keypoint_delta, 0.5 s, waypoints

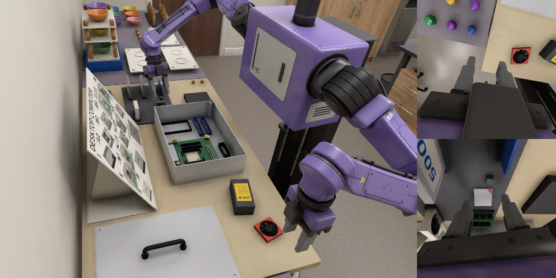R -151 686 1155, 22 92 -33, 82 0 57, 51. L 238 570 391, 0 100 0, -33 0 94, 40. Base. Camera 740, 5 62 78, 100 -8 0

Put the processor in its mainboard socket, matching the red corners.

R503507517477492489493492458 L500500499500501501500501501 B500500500
